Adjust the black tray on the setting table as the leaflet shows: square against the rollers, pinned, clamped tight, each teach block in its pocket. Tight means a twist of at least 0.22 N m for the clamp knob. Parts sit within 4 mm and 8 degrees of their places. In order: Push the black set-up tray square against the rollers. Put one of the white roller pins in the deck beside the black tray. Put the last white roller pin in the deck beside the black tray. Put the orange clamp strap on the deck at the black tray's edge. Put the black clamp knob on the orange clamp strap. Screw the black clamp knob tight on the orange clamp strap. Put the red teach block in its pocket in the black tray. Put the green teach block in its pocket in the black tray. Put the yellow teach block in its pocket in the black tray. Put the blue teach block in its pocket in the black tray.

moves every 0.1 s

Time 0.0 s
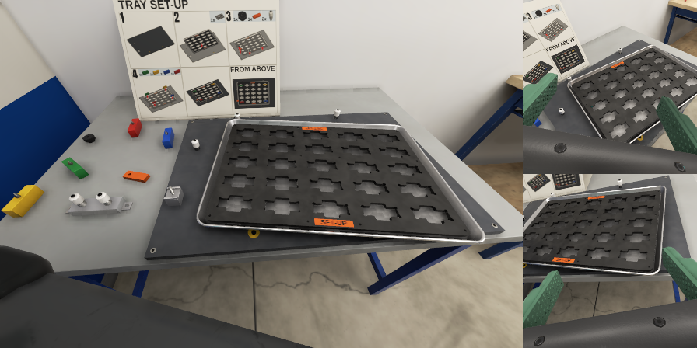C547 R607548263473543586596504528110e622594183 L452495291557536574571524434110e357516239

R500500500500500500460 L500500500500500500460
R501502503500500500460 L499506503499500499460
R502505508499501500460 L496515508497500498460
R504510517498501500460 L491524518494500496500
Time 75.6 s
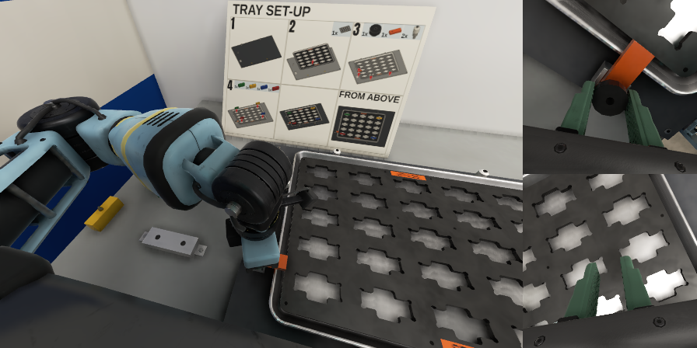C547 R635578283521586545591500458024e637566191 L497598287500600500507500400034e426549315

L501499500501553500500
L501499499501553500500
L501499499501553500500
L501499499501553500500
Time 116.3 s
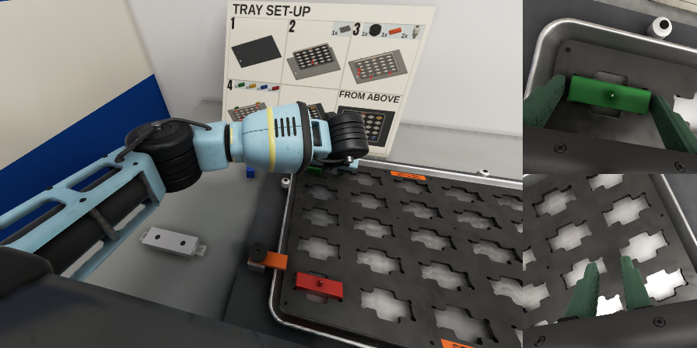C547 R635578283521586545591500458024e637566191 L542602350511587549597501477095e461555311

L483472497
L467474493499500500493
L456483491
L450493489498500500493
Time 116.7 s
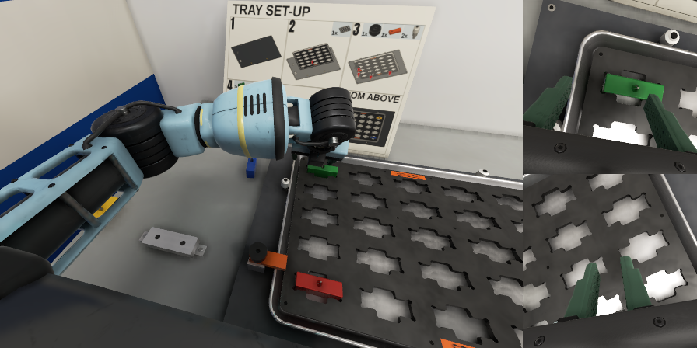C547 R635578283521586546591500458024e637566192 L530591348511587548597500477081e448551315

L448498488e449498504
L448500488498500501493
L448501488
L448501489498500501493
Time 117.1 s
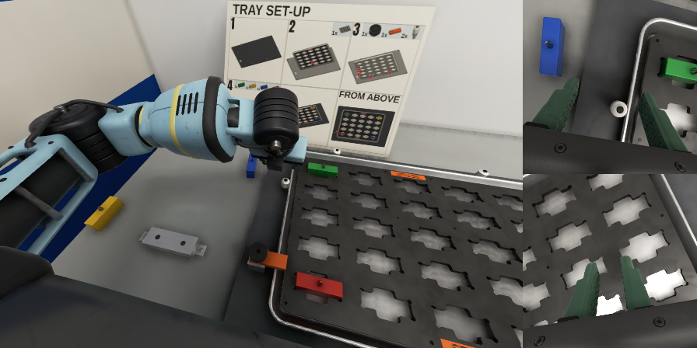C547 R635578283521586546591500458024e637566192 L507590342511588546597500477067e426551315

L448501489
L448501488498500501493
L448501488e450497483
L448501488498500501496
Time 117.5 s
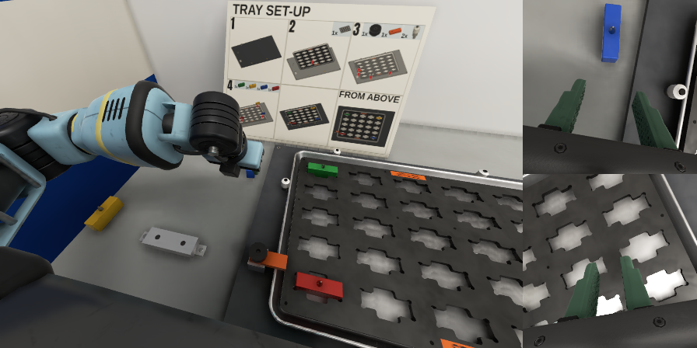C547 R635578283521586546591500458024e637566191 L485590337511589545597500477053e403551309

L448501488498500501500
L448500488498500501500
L448500488498500501500
L449501488498500501500
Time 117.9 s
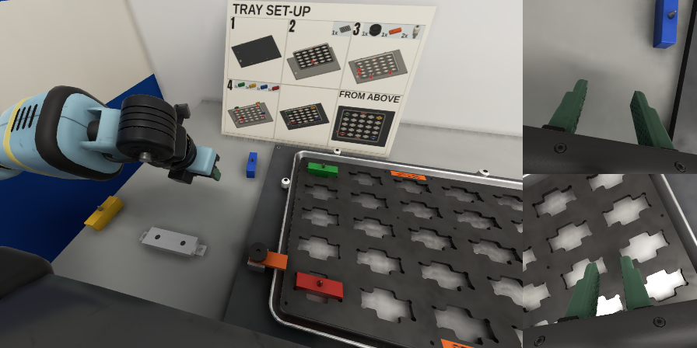C547 R635578283521586546591500458024e637566191 L462590331510590542597500477049e382550297

L449501488498500501500
L448500488
L448500488498500501500
L448500488498500501500
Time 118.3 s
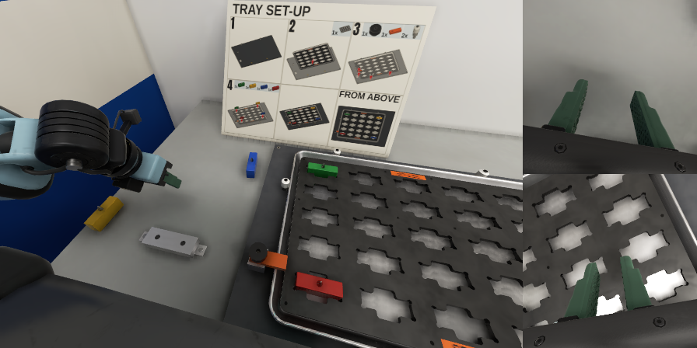C547 R635578283521586546591500458024e637566192 L440590326510591540597500476049e364548276

L449500488498500501500
L449500488498500501500
L449500488498500501500
L448501488e489493446
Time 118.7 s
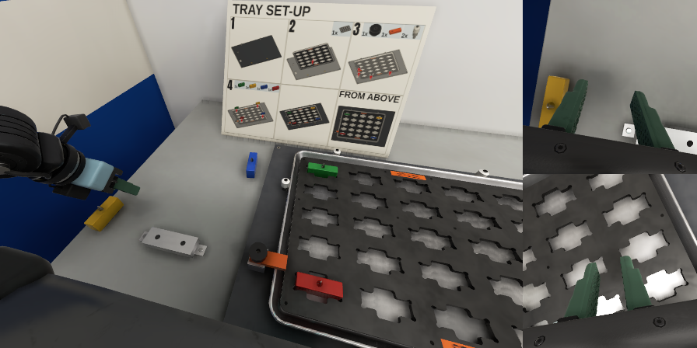C547 R635578283521586546591500458024e637566191 L417590321509592538597500476049e353543251

L450503489498500501500
L455506490
L471512492499500501500
L486514496
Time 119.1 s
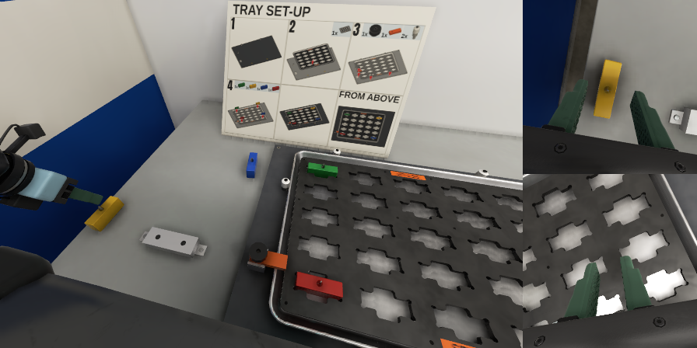C547 R635578283521586546591500458024e638566192 L399593316509593537597500476049e352541233

L496510499
hold
hold
L500500500
L500501500
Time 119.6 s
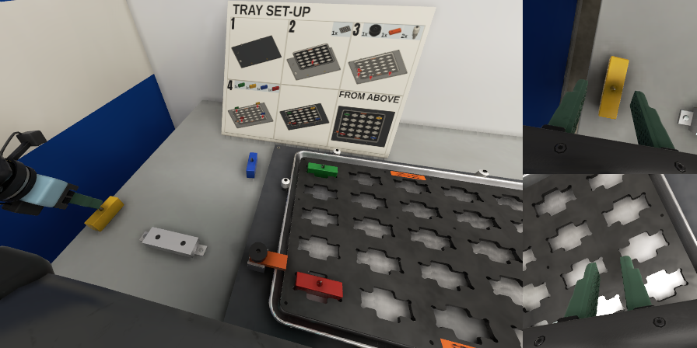C547 R635578283521586545591500458024e637566192 L398596316509593537597500477049e351541232

L502506501
L505513501
L506520501
L505522502
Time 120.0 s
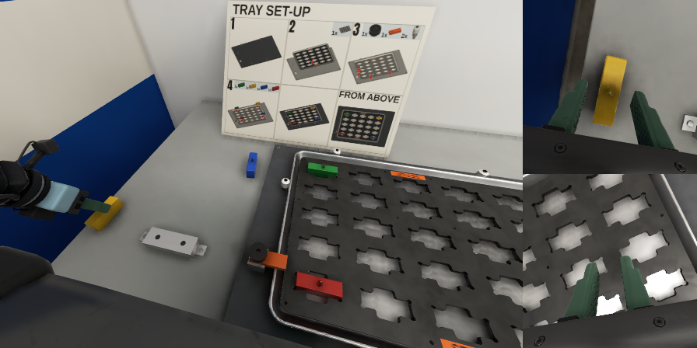C547 R635578283521586545591500458024e637566192 L400601317508593537597500477049e351541234

L503519502
L501514501
L500507501
L500502500
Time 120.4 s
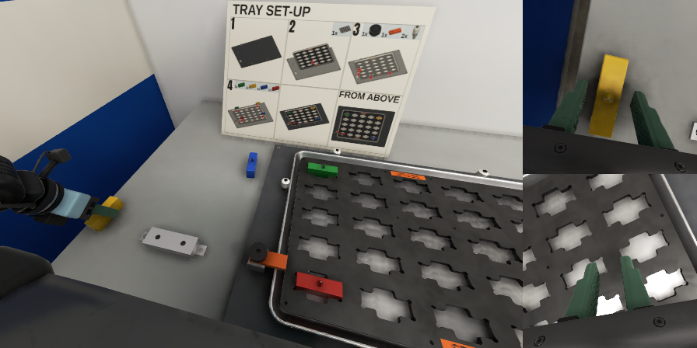C547 R635578283521586545591500458024e637566192 L400607317508593537597501477049e352541237

hold
L500500500500500500493
hold
L500500500500500500493
L500500500500500500493
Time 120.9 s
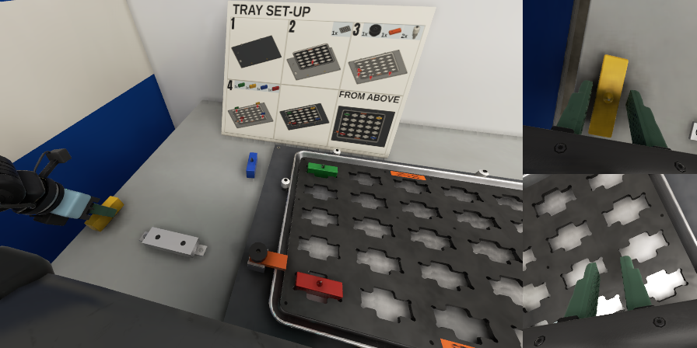C547 R635578283521586545591500458024e637566192 L400607317508593537597501477039e352541237

L500500500500500500493
L499500500500500500493
L500500500500500500493
L500500500500500500493
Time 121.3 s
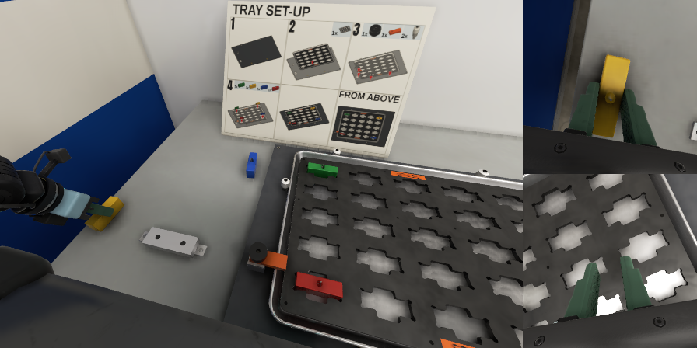C547 R635578283521586545591500458024e637566192 L400607317508593537597501477025e352541237

hold
L500500500500500500493
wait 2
L500492500
L500483500
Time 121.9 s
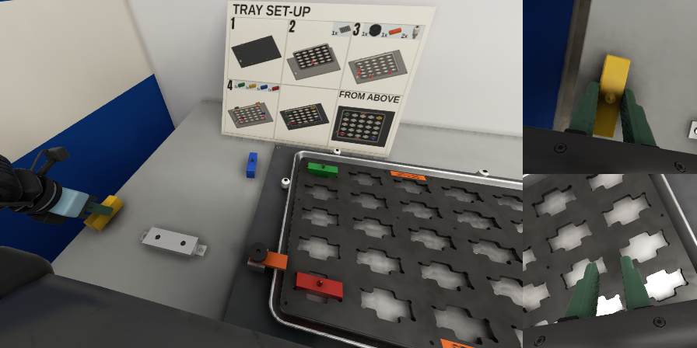C547 R635578283521586545591500458024e638566191 L400605317508593537597501477025e352541236

L500471501e500502496
L500463500e500504496
L499460500
L499462501
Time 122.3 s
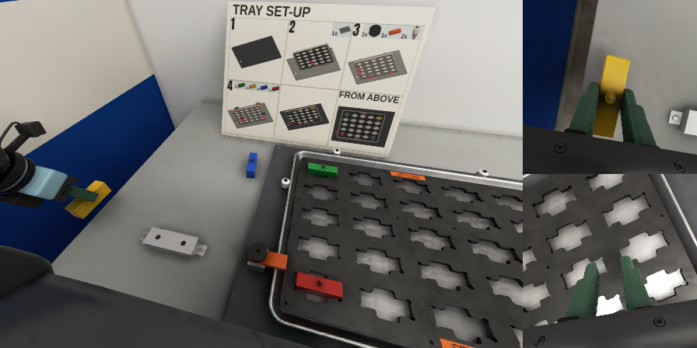C547 R635578283521586545591500458024e637566192 L400590317509593537597500476025e351542235

L500472501
L500482501
L500491500
hold
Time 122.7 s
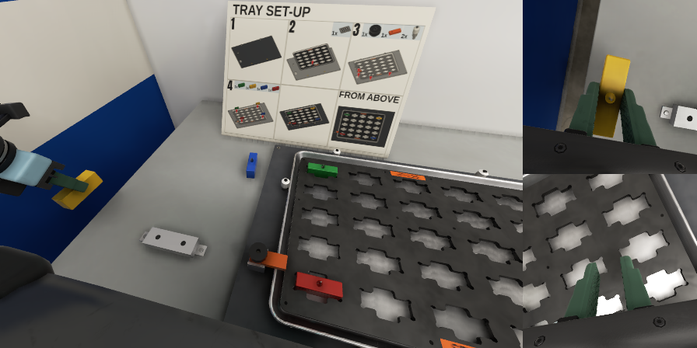C547 R635578283521586545591500458024e637566192 L400583317509593536597500476025e351542236

hold
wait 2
B501497499
B502493497
B503488495
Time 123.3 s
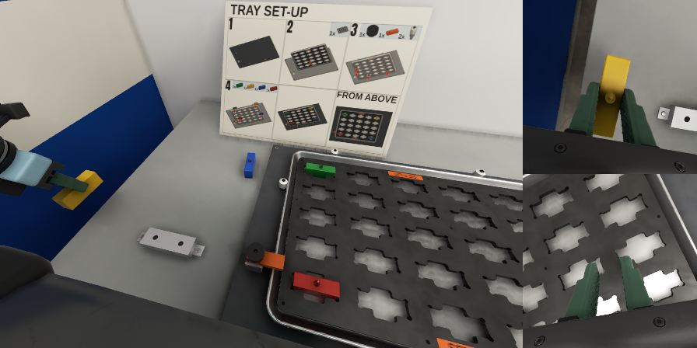C547 R635578283522586545591500458024e637566192 L400583317509593537597500476025e351542235

B503484493
B504481491
B505478490
B505475489
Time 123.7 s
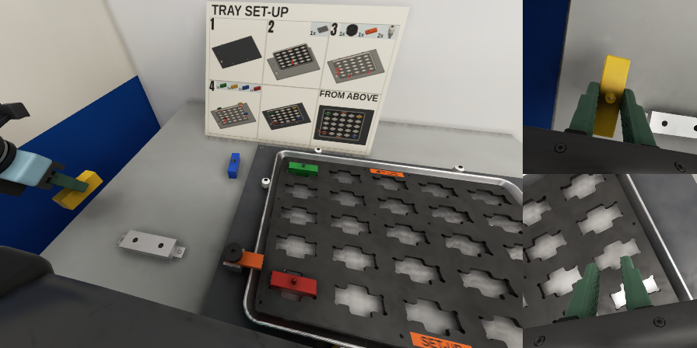C547 R635578283522586545591500458024e638566192 L400583317509593537597500476025e352542236

B506472488
L501499500 B506469486
B506467485
B507465484
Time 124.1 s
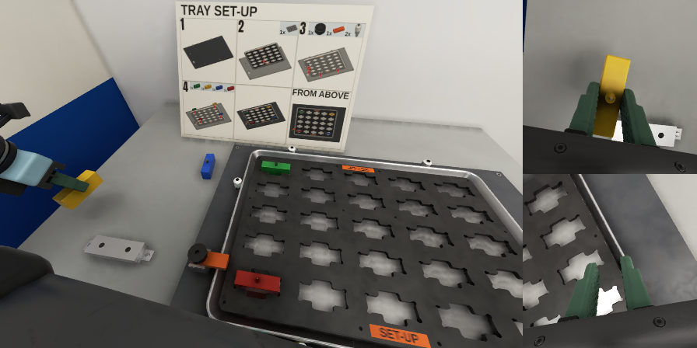C547 R635578283521586545591500458024e636566192 L400583317509593537597500476025e349542235

B508464484
B508463484
B507462483
B507462482
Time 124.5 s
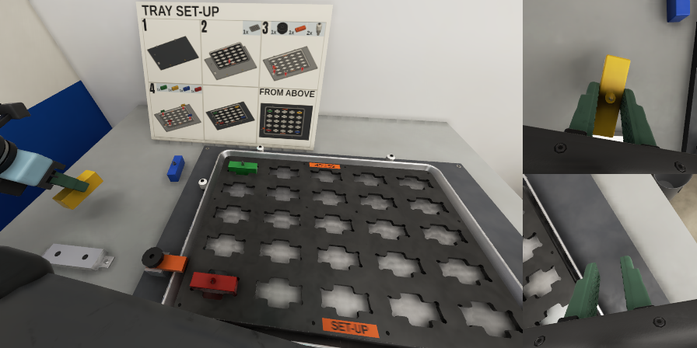C547 R635578283521586545591500458024e638566191 L400583317509593536597500476025e352541236

B508462483
B508462484
B507464484
B507465484
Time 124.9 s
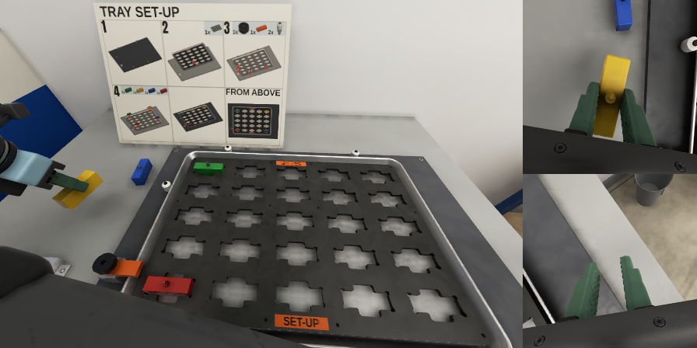C547 R635578283521587545591500458024e635566192 L400583317509593536597500476025e349541235

B507467485
B506469486
B506471487
B506473488
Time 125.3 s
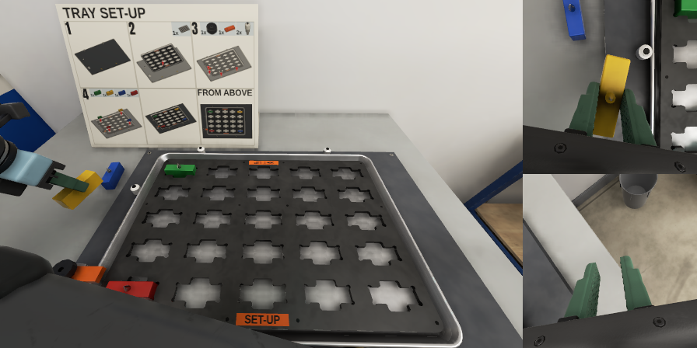C547 R635578283521586545591500458024e637566192 L400583317509593536597500476025e351542236

B505477490
B504481491
B503484493
B502487494
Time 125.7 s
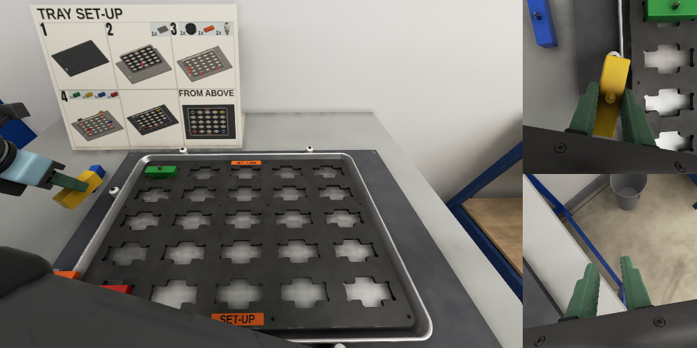C547 R635578283521586545591500458024e637566192 L400583317509593537597500476025e351542235

B502491496
hold
hold
hold
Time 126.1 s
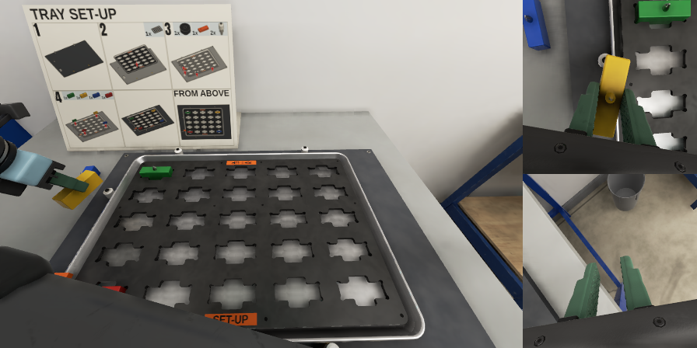C547 R635578283521586545591500458024e638566191 L400583317509593537597500476025e352541236

hold
hold
hold
hold
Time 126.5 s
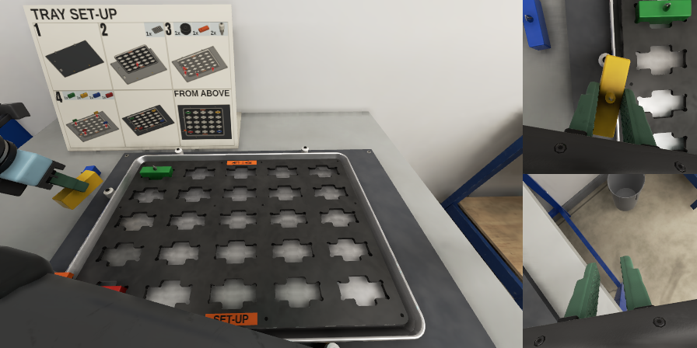C547 R635578283521586545591500458024e637566192 L400583317509593537597500476025e351542236

hold
L511500502500503500500
L524500505500506500500
L538501508500509500500
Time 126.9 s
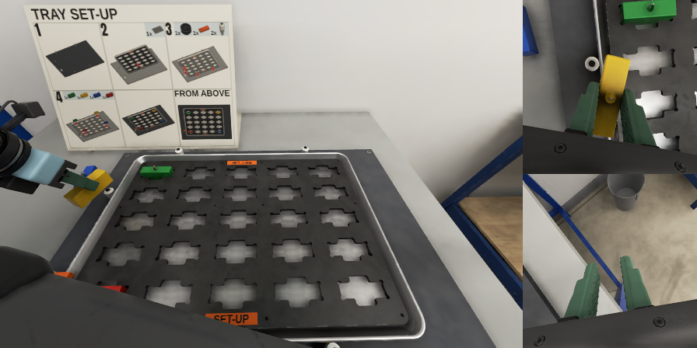C547 R635578283521586545591500458024e637566192 L407583319511593536596500470025e352542240

L549502510500512500500
L554502511500513500500
L554501511500513499500
L554502510500514499500
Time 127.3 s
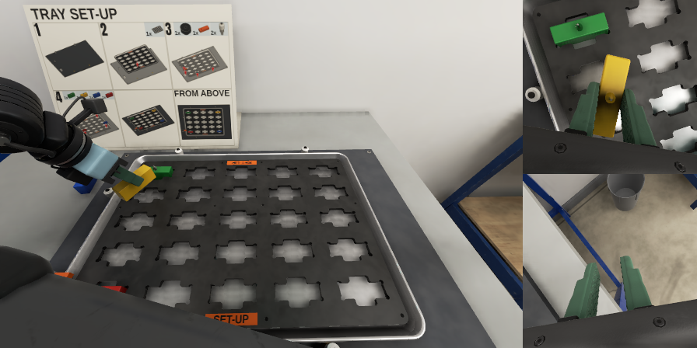C547 R635578283522586545591500458024e637566192 L428584323517593533589500454025e357544261

L553502510501514499500
L554501511501514499500e528504549
L554501511500514500500e531503548
L554501510500514500500e533502544
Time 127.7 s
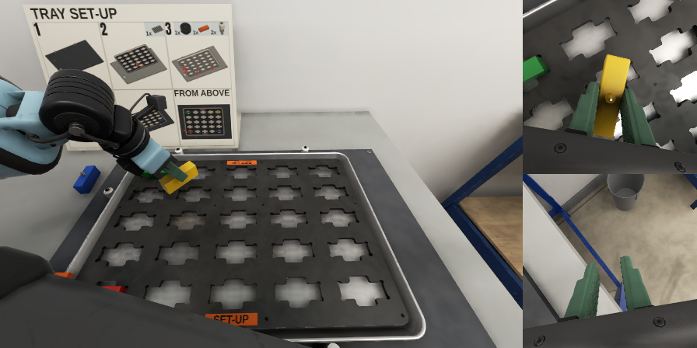C547 R635578283522586545591500458024e638566192 L451585328523593529577500436025e369546283

L553502510500514499500
L553501510500515499500
L554502510500515500500
L554501510501514500500
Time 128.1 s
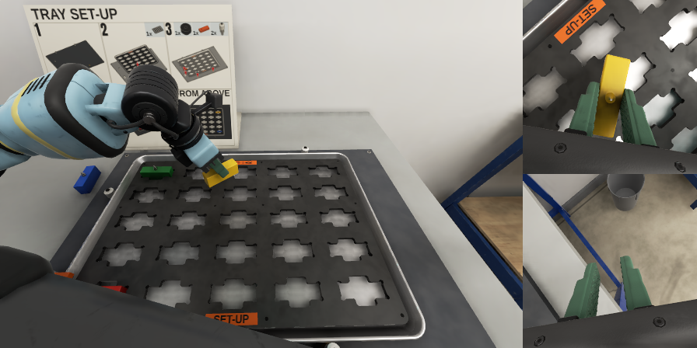C547 R635578283522586545591500458024e638566192 L475586333529593523561500421025e386549300

L553502509500514499500
L553502510500515499500
L553501510500514500500e547499521
L552501510500514500500e547498517
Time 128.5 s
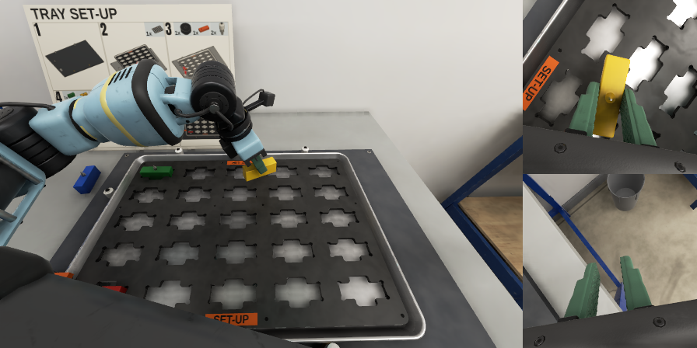C547 R635578283522586545591500458024e638566191 L498587337534593515542500409025e407550311

L553501510501514500500e549500514
L552502510500514499500e549502510
L552502510500514499500e551501507
L552501510501513500500
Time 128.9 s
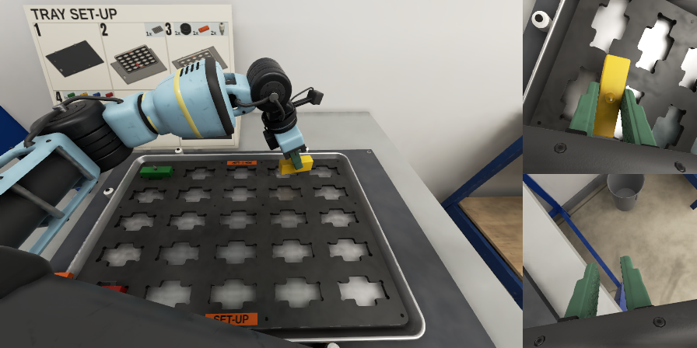C547 R635578283522586545591500458024e638566191 L524588342537593507519500402025e429550315

L551503509500513500500
L548507509500512499500
L542512509500510499500
L526517506501507500500
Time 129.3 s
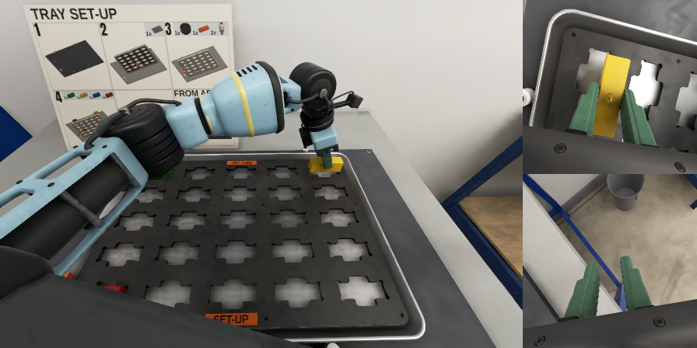C547 R635578283521587545591500458024e637566192 L544592346537593500502499400025e453550314

L510518502
L500512501
hold
hold
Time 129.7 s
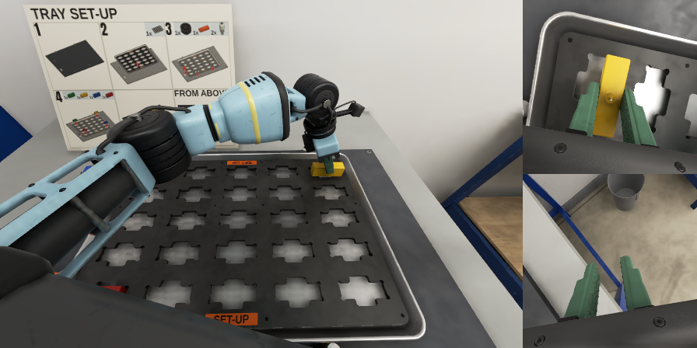C547 R635578283521586545591500458024e638566192 L545596346537593501501501400025e456553313

hold
L500500509499499500500
L500502517499498500500
L500503512
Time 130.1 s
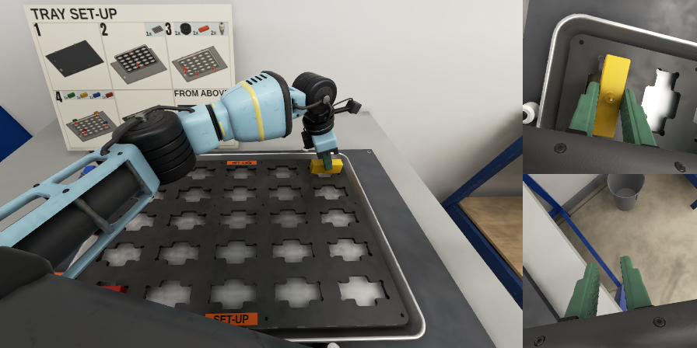C547 R635578283521586545591500458024e637566191 L545597351537593501503500400025e458553312

L500504504
L500507500
L500511500
L500512500
